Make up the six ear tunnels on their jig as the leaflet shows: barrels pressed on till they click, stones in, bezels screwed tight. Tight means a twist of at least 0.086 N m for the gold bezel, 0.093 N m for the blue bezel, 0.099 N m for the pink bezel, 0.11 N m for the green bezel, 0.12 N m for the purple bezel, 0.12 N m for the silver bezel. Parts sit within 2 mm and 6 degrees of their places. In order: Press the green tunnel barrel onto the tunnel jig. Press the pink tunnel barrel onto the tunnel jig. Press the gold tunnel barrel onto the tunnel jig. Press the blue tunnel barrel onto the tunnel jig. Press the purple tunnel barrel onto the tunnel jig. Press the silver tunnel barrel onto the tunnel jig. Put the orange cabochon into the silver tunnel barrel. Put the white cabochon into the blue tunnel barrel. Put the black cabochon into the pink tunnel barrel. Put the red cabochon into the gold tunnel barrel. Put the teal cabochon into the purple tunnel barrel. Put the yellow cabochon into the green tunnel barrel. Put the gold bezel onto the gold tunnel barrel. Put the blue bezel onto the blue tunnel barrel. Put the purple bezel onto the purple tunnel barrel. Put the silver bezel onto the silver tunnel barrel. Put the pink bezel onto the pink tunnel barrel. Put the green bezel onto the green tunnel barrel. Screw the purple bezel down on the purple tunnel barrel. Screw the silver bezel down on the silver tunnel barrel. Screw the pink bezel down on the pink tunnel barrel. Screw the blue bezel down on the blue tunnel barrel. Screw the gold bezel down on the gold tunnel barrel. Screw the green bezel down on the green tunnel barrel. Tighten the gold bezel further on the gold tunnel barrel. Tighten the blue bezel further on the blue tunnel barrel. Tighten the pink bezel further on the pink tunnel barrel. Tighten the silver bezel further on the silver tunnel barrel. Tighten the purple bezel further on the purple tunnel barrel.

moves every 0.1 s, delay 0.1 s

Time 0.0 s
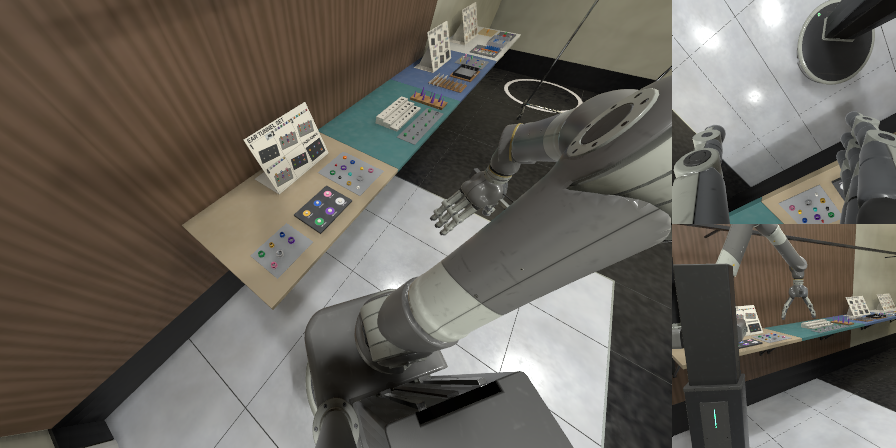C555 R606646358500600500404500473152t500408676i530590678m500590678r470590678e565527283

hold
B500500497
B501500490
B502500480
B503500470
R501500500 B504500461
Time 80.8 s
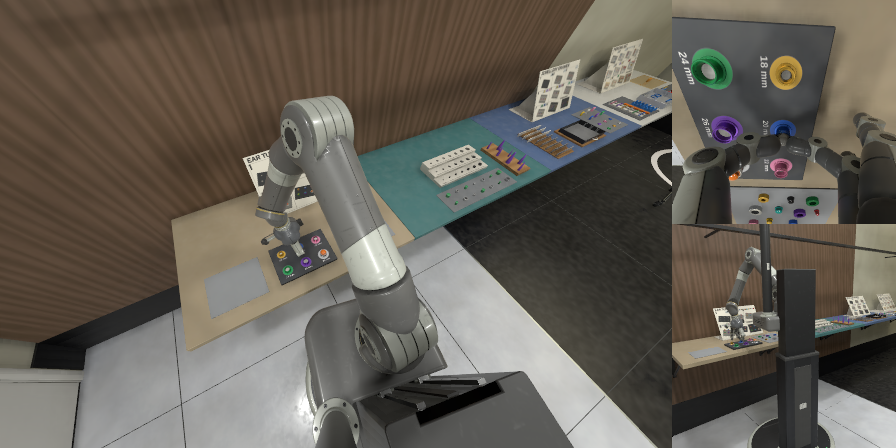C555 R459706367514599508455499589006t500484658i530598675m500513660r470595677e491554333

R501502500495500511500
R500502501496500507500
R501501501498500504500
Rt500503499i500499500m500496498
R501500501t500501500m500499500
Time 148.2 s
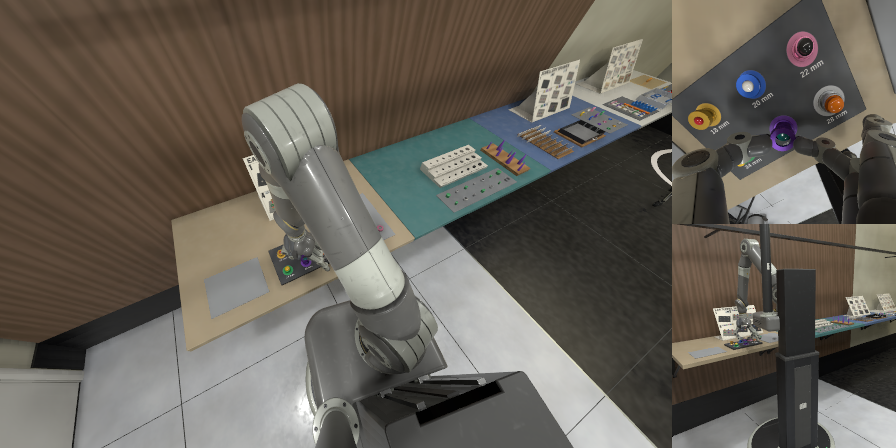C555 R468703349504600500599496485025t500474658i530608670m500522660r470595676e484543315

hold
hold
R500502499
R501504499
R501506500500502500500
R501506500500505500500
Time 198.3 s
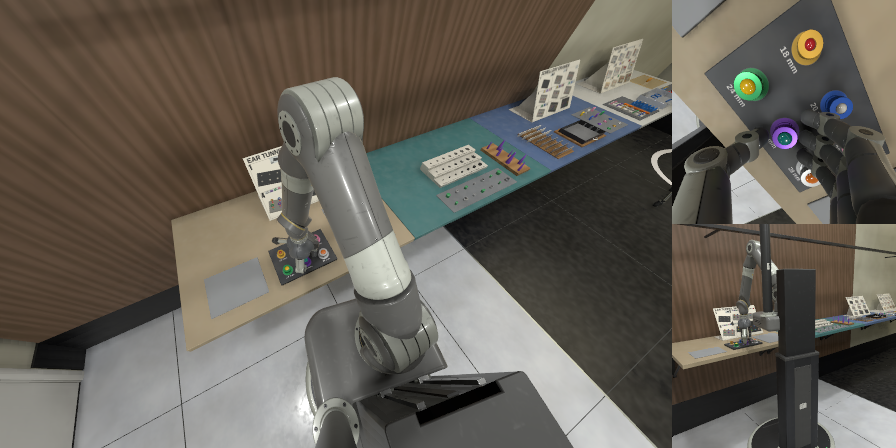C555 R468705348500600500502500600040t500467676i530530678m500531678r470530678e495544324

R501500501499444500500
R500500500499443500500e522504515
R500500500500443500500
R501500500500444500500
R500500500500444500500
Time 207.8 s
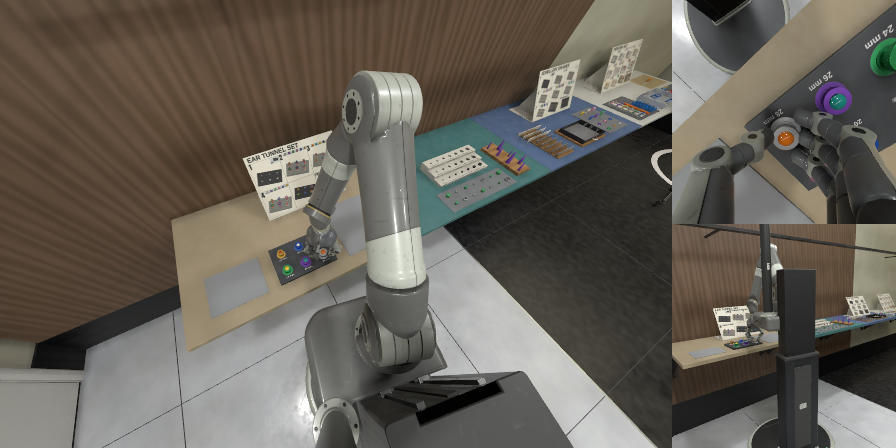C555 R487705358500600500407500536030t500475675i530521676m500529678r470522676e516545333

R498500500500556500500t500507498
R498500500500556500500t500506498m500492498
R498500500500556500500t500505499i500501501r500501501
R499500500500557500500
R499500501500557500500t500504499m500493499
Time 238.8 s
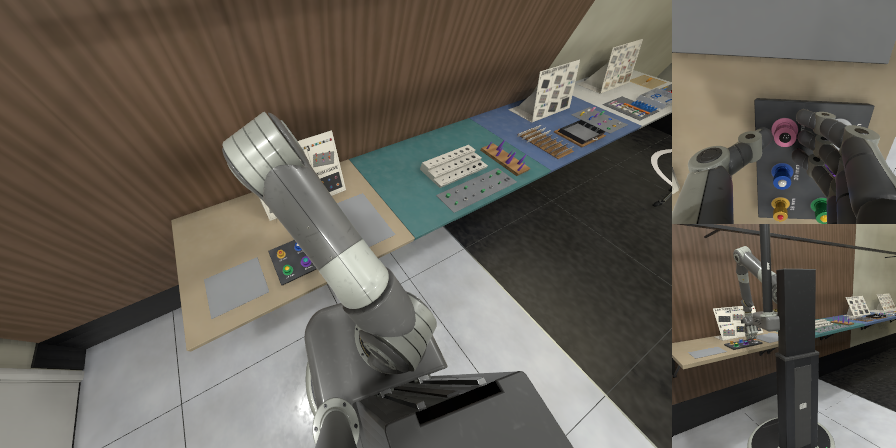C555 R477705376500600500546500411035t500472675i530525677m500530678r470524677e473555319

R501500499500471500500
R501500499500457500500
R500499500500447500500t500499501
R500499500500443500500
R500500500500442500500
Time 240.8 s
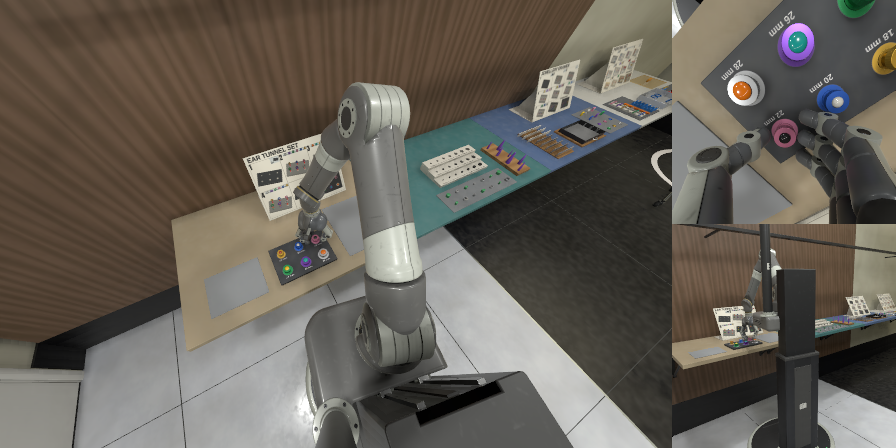C555 R477705375500600500401500513036t500469676i530528678m500529678r470529678e515552340

R500500501500445500500
R500500501500446500500
R500500500500448500500t500504500i500497500m500496500r500497500
R500500500500455500500t500506500i500495500m500495500r500496500
R500501500500467500500m500495500r500496500
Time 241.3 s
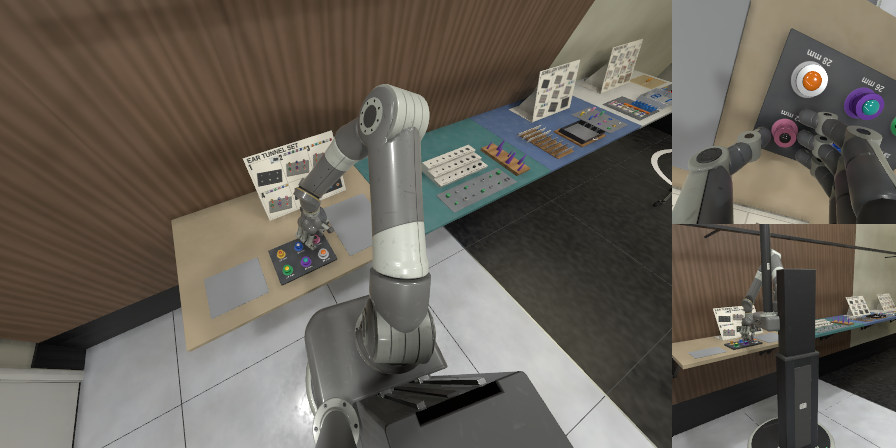C555 R477705376500600500439500421033t500471676i530527678m500527678r470528678e525555344

R500501500500493500500t500505500i500495500m500495500r500496500
R501500500500520500500m500499500r500496500
R501500500500538500500t500505498i500499500m500497499r500499500
R500500500500548500500t500511496i500497499m500493498r500497499
R500500500500552500500i500497498m500492497r500497498
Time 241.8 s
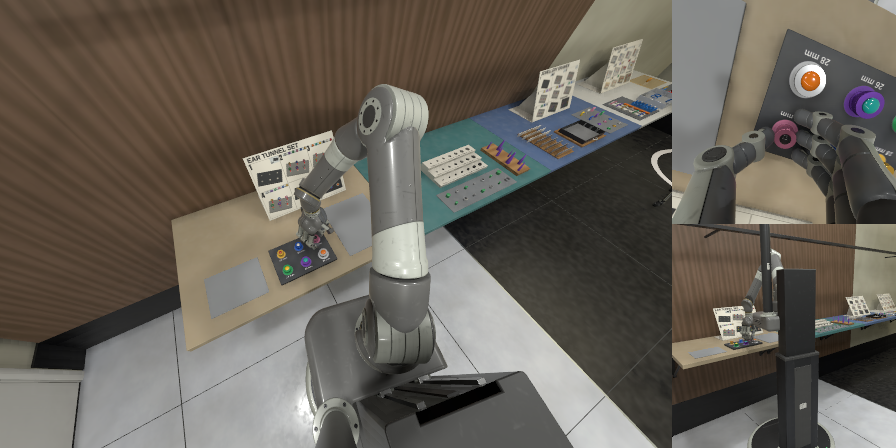C555 R478705376500600500423500436026t500476676i530522678m500525679r470523678e525555344

R500500500500554500500i500496499m500491498r500496499
R500500499500555500500t500508498r500498500
R499500499500556500500t500507498i500499500
R499500500500557500500e482496492
R500500500500557500500t500505498i500501500m500492498r500501500
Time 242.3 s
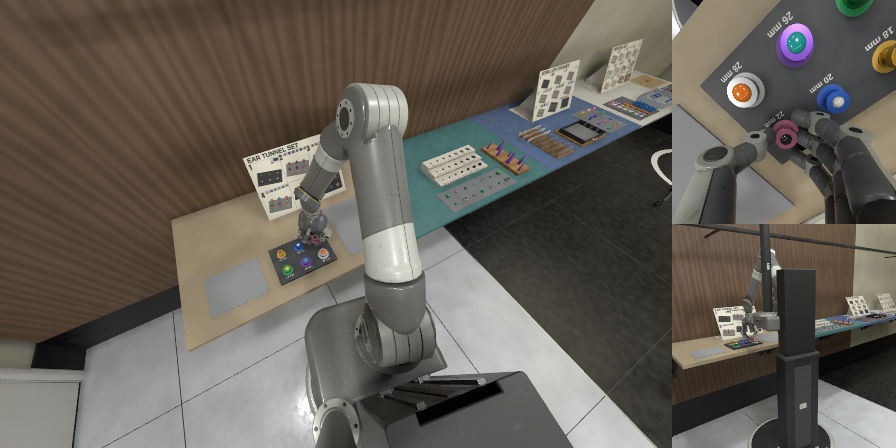C555 R478705375500600500407500537025t500478676i530518677m500526679r470520677e514552340

R500500500500557500500m500493498
R500500500500557500500t500503499i500502501r500502500
R500500500500557500500m500494498
R500500500500557500500m500492498
R500500500500557499500t500504499
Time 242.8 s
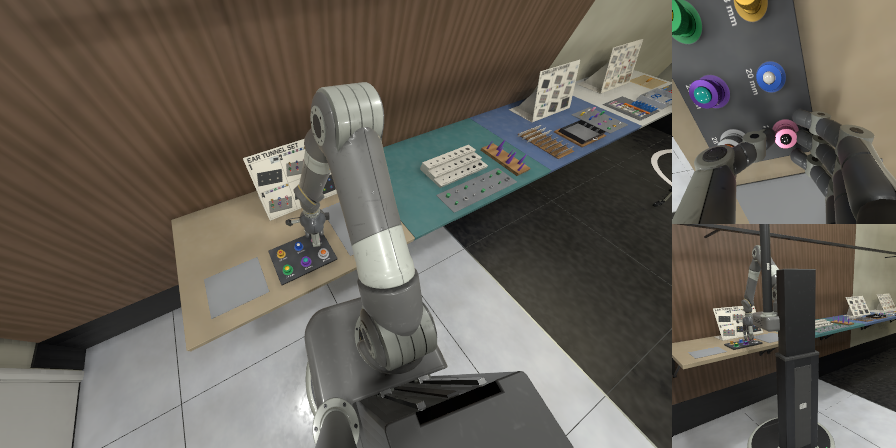C555 R477705375500600500492500600026t500477676i530519677m500526679r470521677e504550335

R500500500500557499500
R500500499500557500500
R500500499500557500500e483501492
R500501500500556500500
R500501500500557500500
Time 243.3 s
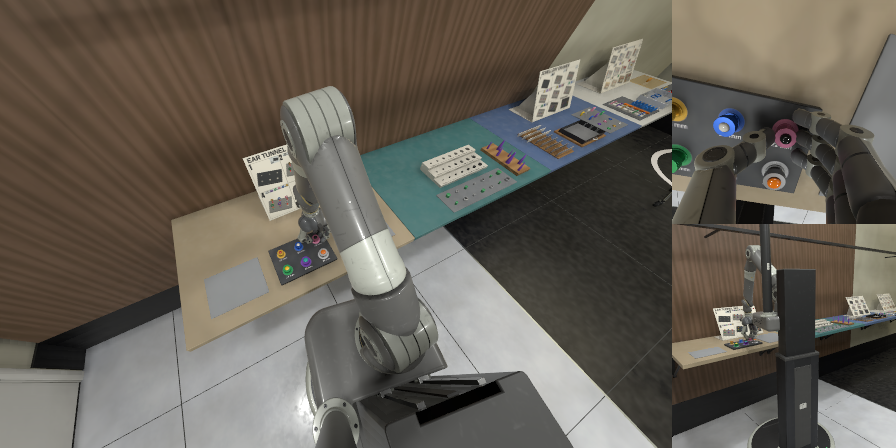C555 R477705376500600500586500551025t500477676i530520677m500525679r470522677e492550330

R500500499500557500500
R500500499500557500500
R500501499500557499500
R500501499500556499500m500493498
R500500499500549500500t500502499m500497499
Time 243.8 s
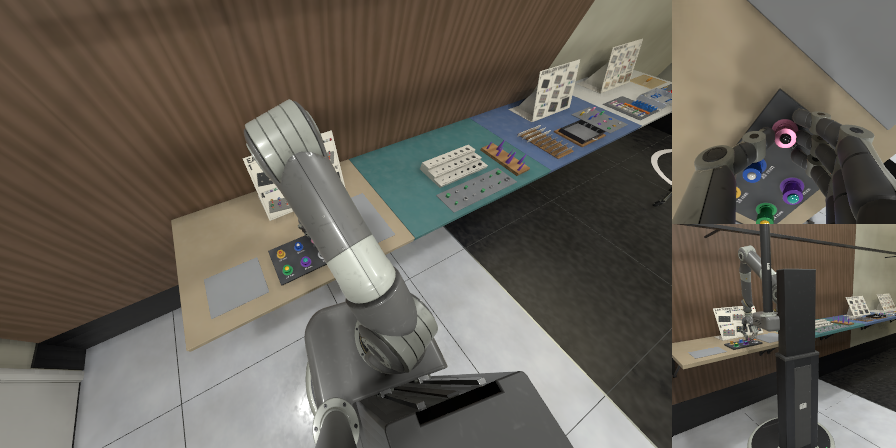C555 R477705376500600500583500445025t500477676i530520677m500525679r470522677e480553323

R500500499500539500500t500499500m500501500
R500500499500516500500t500498500i500502500m500502500r500502500
R500500499500487500500t500497500i500504500m500503500r500504500
R501500499500465500500t500496500i500505500m500504500r500505500e517493509
R501499500500451500500t500495500i500506501m500503500r500505501
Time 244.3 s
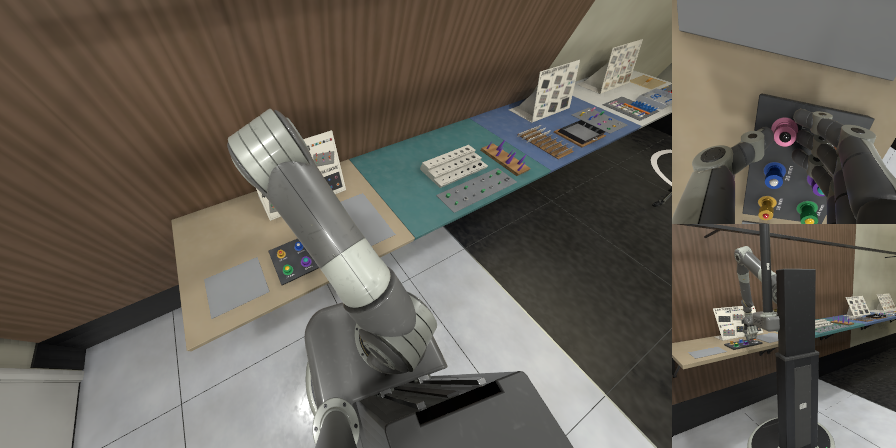C555 R477705376500600500565500424031t500474676i530522677m500528679r470524677e475554321

R501499500500445500500i500505501m500501500r500503501
R500500499500443500500
R500500500500443500500i500502500m500499499r500501500
R500500500500444500500r500501500
R500500500500443500500
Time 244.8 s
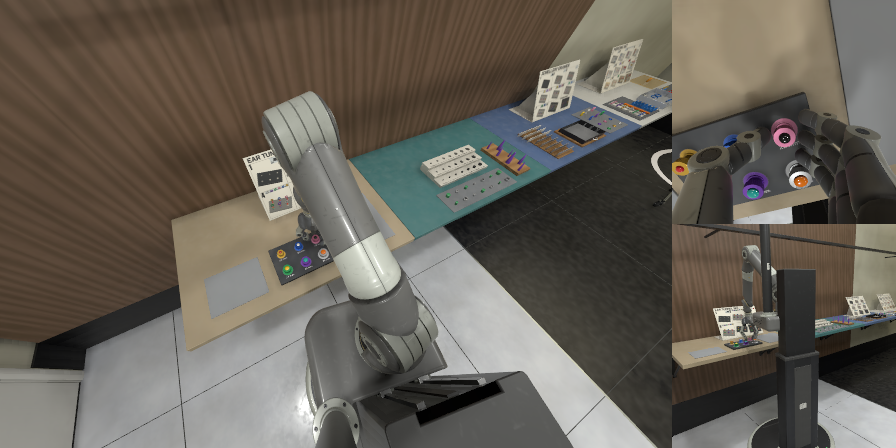C555 R477705376500600500598500521036t500470676i530528678m500529678r470528678e486551327

R500499499500443500500i500501500
R501499500500444500500e524498512
R501500500499444500500
R501500500499444500500
R500500500500444500500
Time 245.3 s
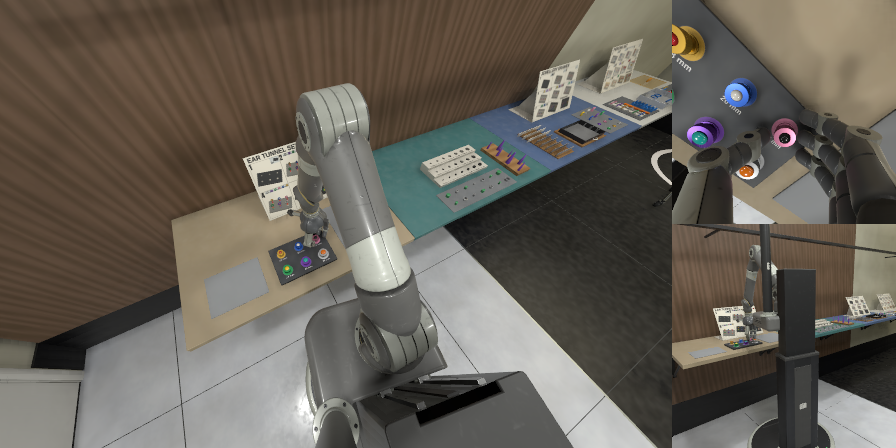C555 R477705375500600500524500597036t500469676i530528678m500529678r470528678e498550332

R500500500500443500500
R501500500499443500500
R501500500499444500500
R501500500500444500500
R500500500500444500500
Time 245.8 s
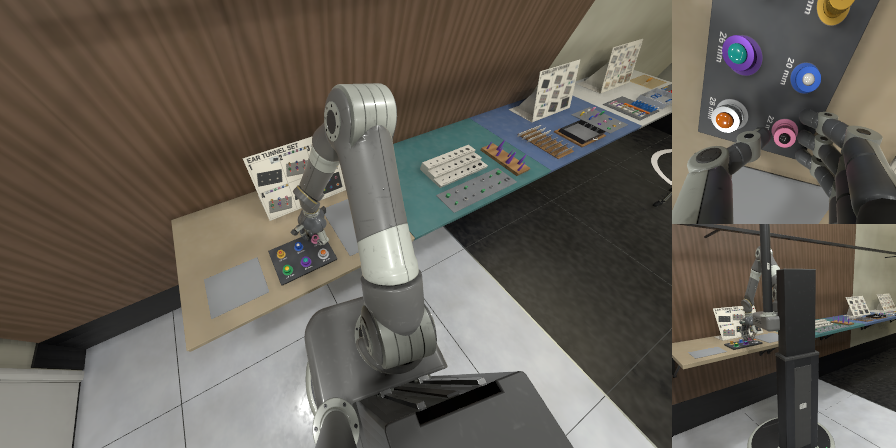C555 R477705375500600500424500565036t500469676i530529678m500529678r470528678e509551338

R500500501500443500500
R500500501500444500500
R500500500500446500500
R500500500500446499500
R500501500500446499500
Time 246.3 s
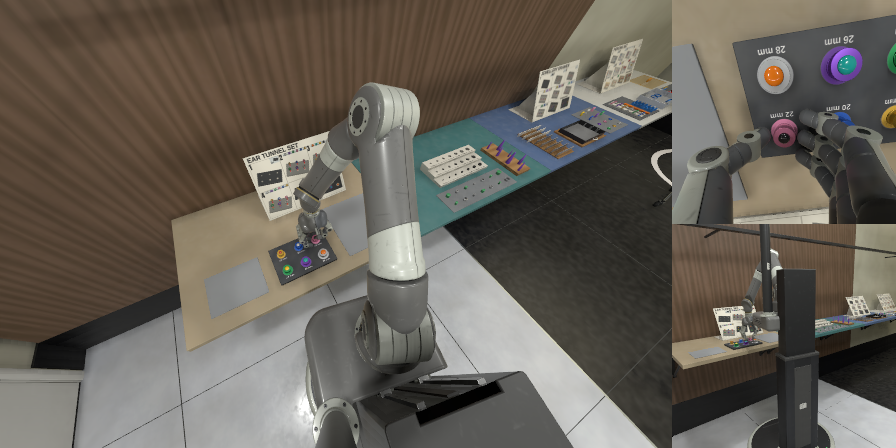C555 R477705376500600501407500463036t500469676i530529678m500529678r470528678e520553342

R500500500499447500500e522510509
R500500500499448500500e524511509
R500500501500451500500
R499500500500459500500
R499500500500470500500
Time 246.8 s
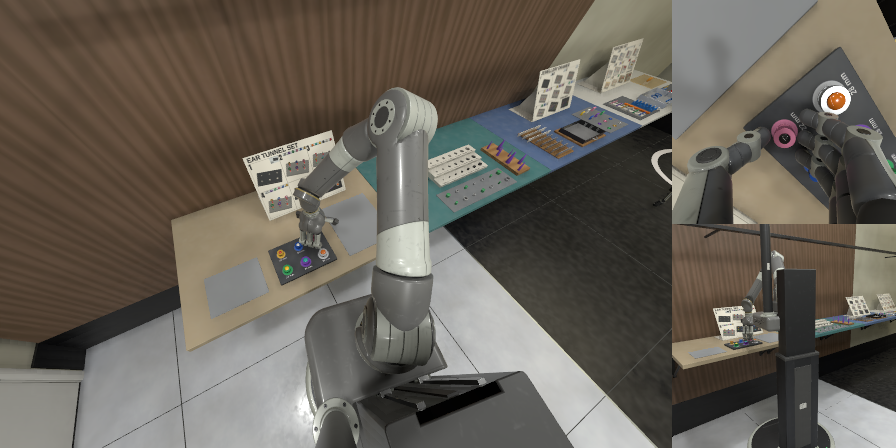C555 R477705376500600500481500402036t500469676i530529678m500529678r470528678e530558346

R500500500500485500500
hold
R500500500500500500500
hold
Rt500506500i500495500m500495500r500496500
R500500499500502500500
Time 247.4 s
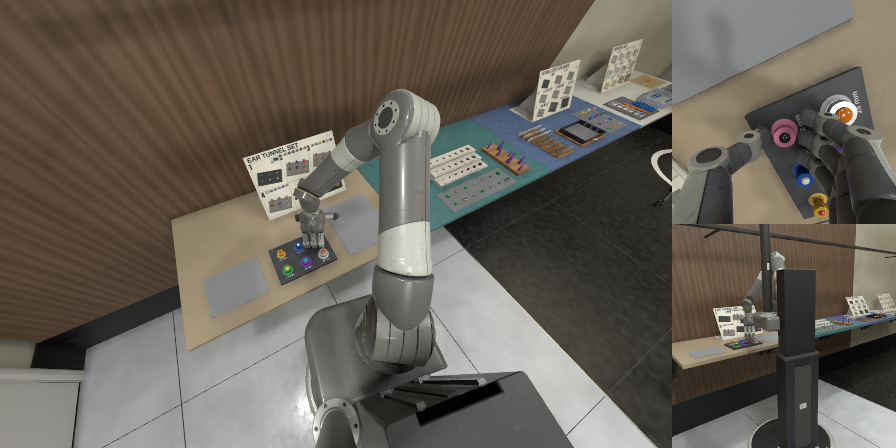C555 R477705376500600500501500400036t500469676i530529678m500529678r470528678e532559347

R500500499500503500500i500495500r500496500
R500500500500503500500t500504500i500496500m500495500r500496500
R500500500500507500500t500505498i500498499m500498499r500499499
R500500500500519500500t500512495i500495498m500494498r500496498
R500500500500531500500t500516494i500494497m500492497r500494498
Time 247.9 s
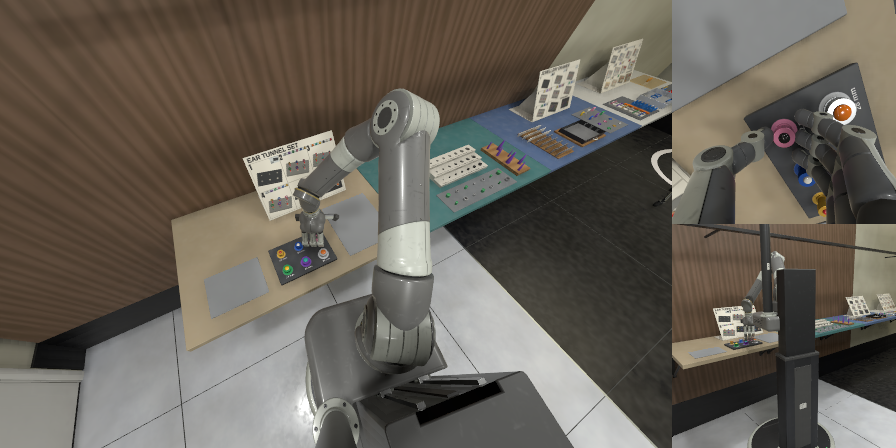C555 R477705376500600500494500400027t500474676i530522678m500524678r470523678e531559347

R500500500500542500500t500513495i500495498m500493498r500496499e481490493
R500500499500549500500m500491498r500497500
R500500498500553500500t500510497m500490497
R500500498500554500500t500508497
R499500498500555500500t500508498i500500501
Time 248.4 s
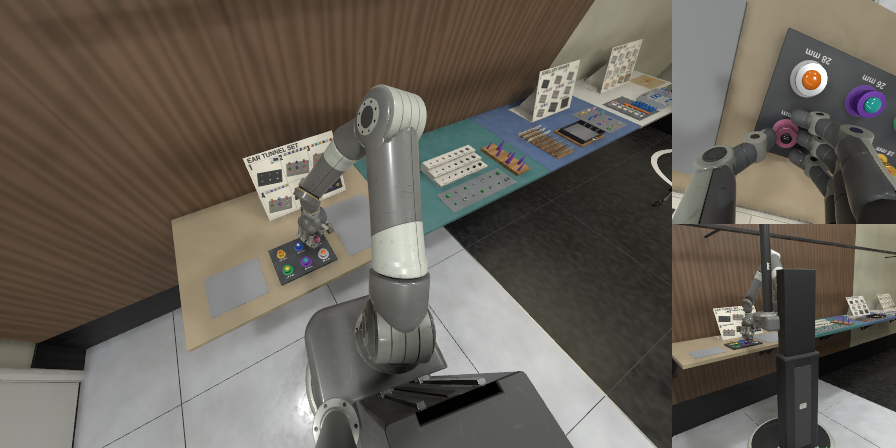C555 R478706376500600500422500437024t500478675i530517676m500526678r470518676e523555344

R499500498501555500500t500507498i500501501r500501500
R499500498501555500500t500506498m500491498
R499500499500556500500t500506498m500492498
R499500499500558500500r500501500
R499500499500558500500t500505499r500501501
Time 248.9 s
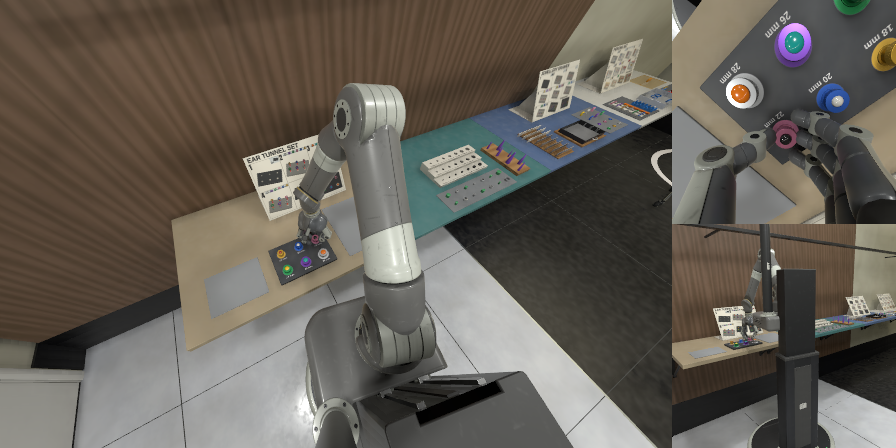C555 R477706375500600500408500539024t500478675i530517676m500525678r470519676e512551339

R499500499500557500500i500501501
R500500500500557500500
R500500500501557500500m500493498
R500501500501557500500t500504499
R500501500500557500500i500501500m500494499r500501500
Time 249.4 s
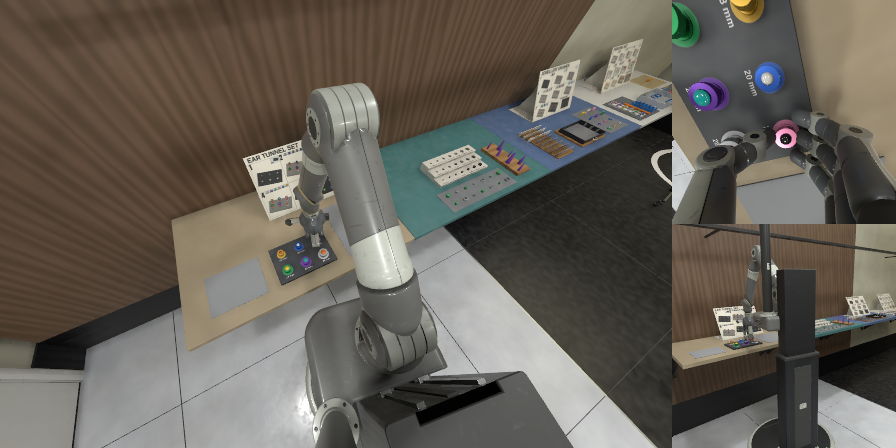C555 R477706375500600500495500600025t500478676i530518677m500525678r470520677e501550334

R500500500500557500500t500503499
R500500500500557500500t500502499
R500501500500557500500r500501500
R500501500500557500500m500493498
R500500501501557500500t500504499
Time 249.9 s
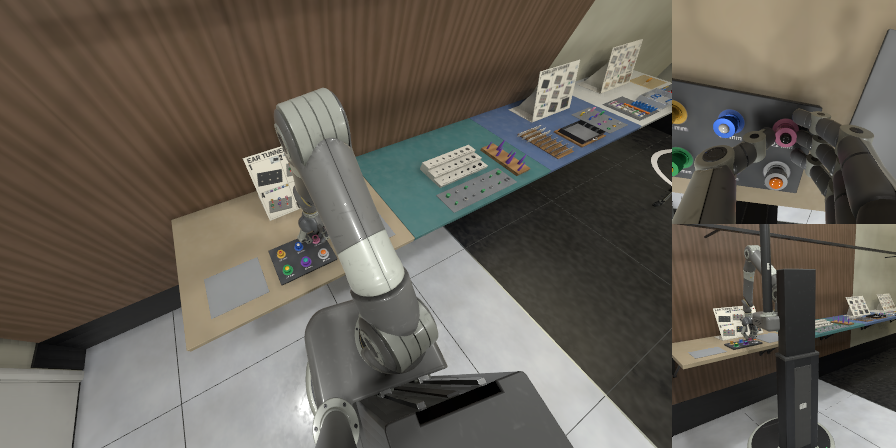C555 R477706375500600500588500548026t500477676i530519677m500526678r470521677e489550328

R500500502501557500500t500505499m500493498r500499500
R500500501500557500500t500506498i500499500e479506489
R500500500500557500500
R501500500500556500500t500505499
R501500500500548500500t500502500m500497500
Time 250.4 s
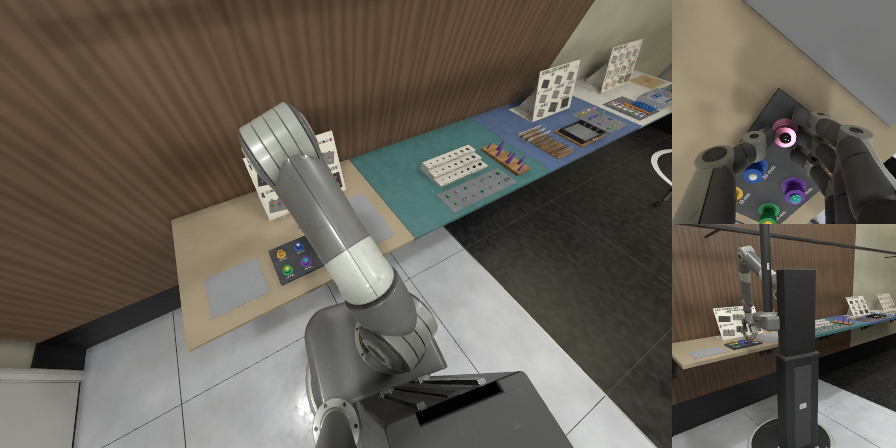C555 R477706376500600500581500442025t500477676i530519677m500525678r470520677e477554322

R501500500500537500500t500499500i500501500m500501500r500501500
R501499499500514499500t500498500i500503500m500502500r500503500
R501497499500489499500t500497500i500505500m500503500r500504500
R501494499500467500500t500496500i500505500m500504500r500505500
R501492500500451500500t500495499i500507500r500505500
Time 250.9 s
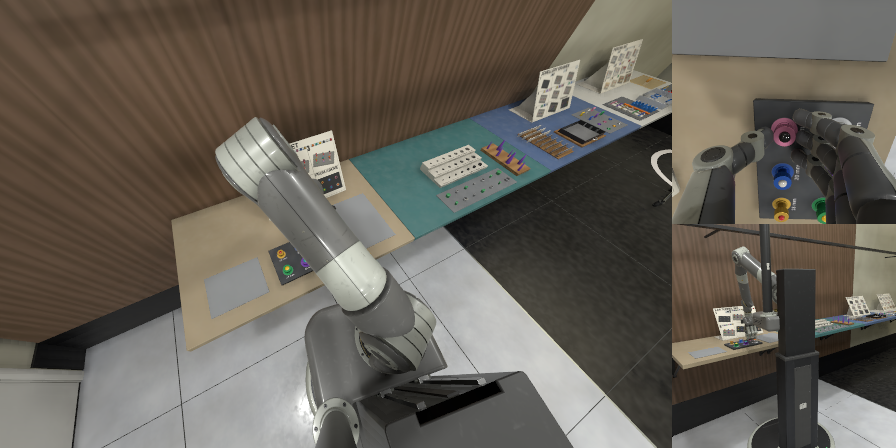C555 R477705376500600500548500412030t500474676i530521677m500527679r470522677e471556318

R500491500500445500500m500501500r500504501
R499491500500444500500i500504501r500503501
R499491500500444500500t500499500e527488508
R499491499499444500500e526489508
R498493498499444500500e522491506
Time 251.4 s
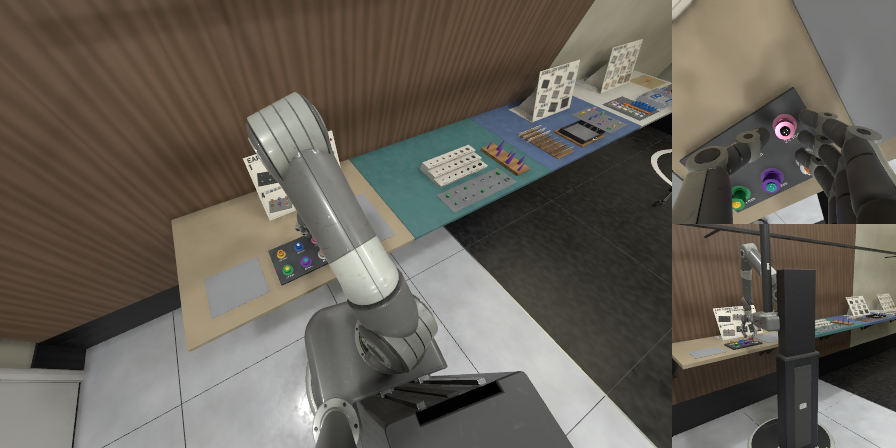C555 R477700376500600501600500496037t500469675i530528678m500529679r470528678e484548322

R494494497500444500500e519493505
R492497495500444500500e517495506
R490498494500444500500e515498507
R488500493499445500500
R486500493499445500500
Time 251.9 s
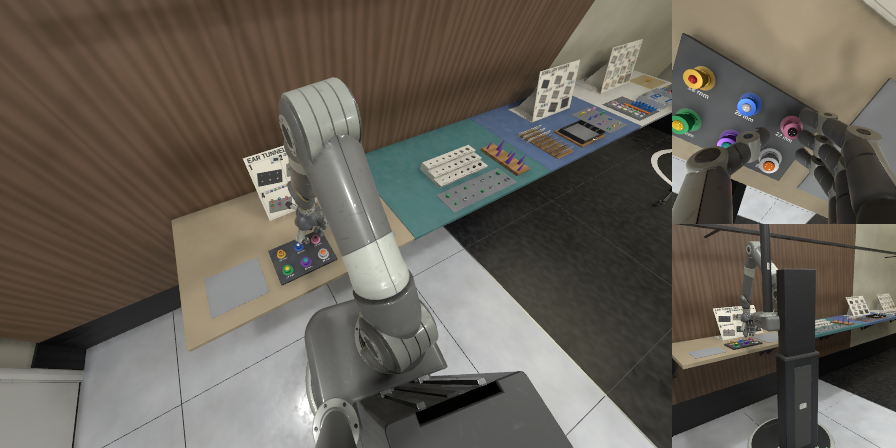C555 R473698373500600501548499588037t500469676i530528678m500529679r470528678e494545325

R486500493500444500500
R486500492500445500500
R486500492499445500500
R486500493499444500500
R487501494500444500500
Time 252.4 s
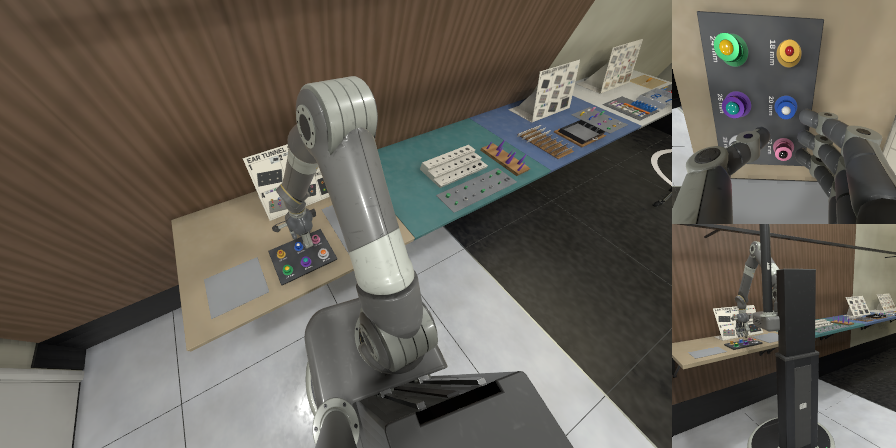C555 R465698369500600500445500584037t500469676i530528678m500529679r470528678e500545329

R489501495500444500500
R492503496500444500500
R494506498500444500500
R497508499500444500500
R499509500499445500500
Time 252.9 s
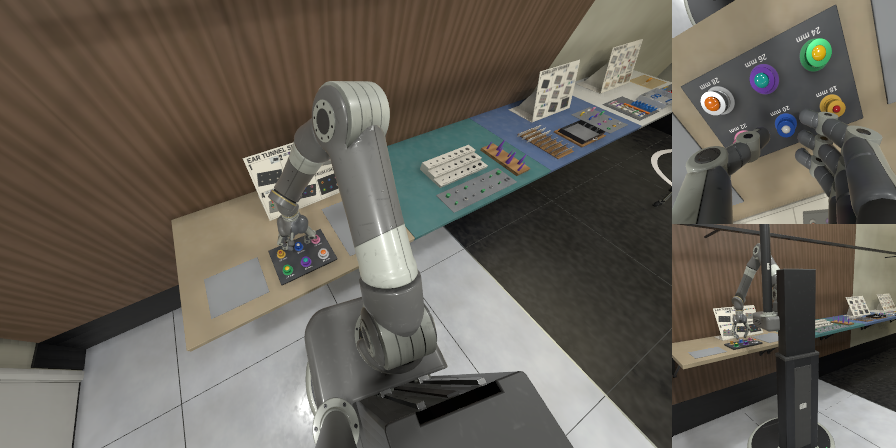C555 R460699367500600500401500489037t500469676i530528678m500529679r470528678e506549335

R500510500499445500500
R500509500500445500500
R500507500500454501500
R500505500500466501500
R500503500500481500500
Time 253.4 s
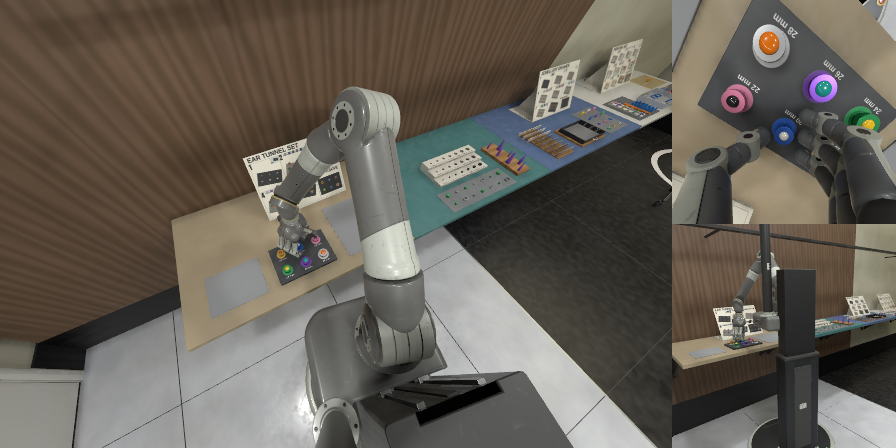C555 R460704367500600500458500409037t500469676i530528678m500529679r470528678e513555343

R500501500500494500500
hold
hold
R500499500500502500500t500505500i500494500m500494499r500495500
R500499500500506500500
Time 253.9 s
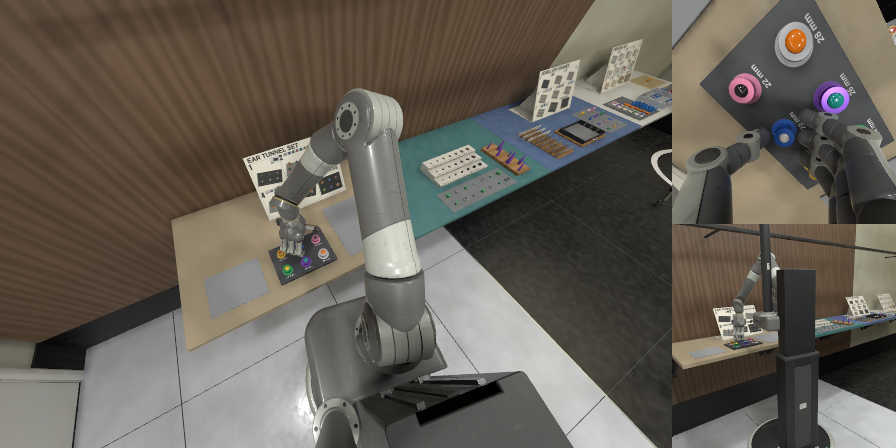C555 R459705367500600500474500403037t500469676i530528678m500529679r470528678e514556344

R500500500500516500500m500494500r500495500
R500500500500528500500t500505500i500495500m500495500r500495500
R501500500500541500500t500504500i500497500
R501500499500550500500t500503499i500498499m500498499r500498499
R501500499500554500500t500509497i500496498m500495498r500496498
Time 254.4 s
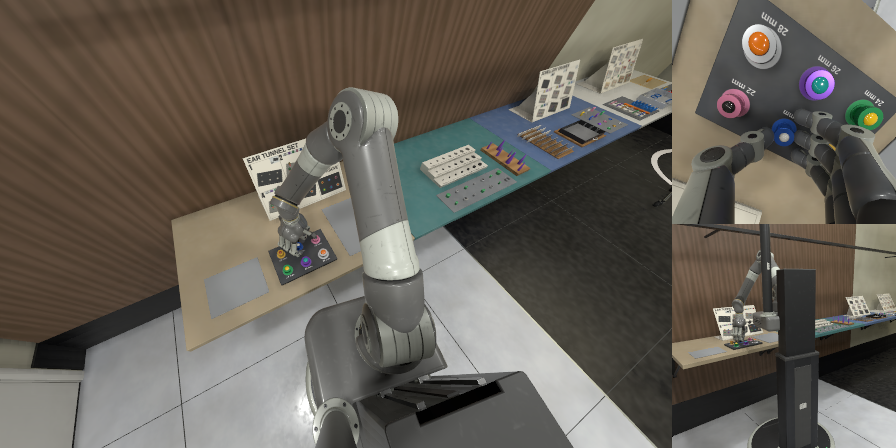C555 R459705367500600500436500423025t500475676i530521678m500523679r470521678e510555342

R500500499500556499500t500513495i500494498m500492497r500495498
R500500499500557499500t500511496
R500500499500557500500i500496499m500490497r500496499
R499500499500557500500t500508498
R499500499500556500500t500507498i500499500r500499500
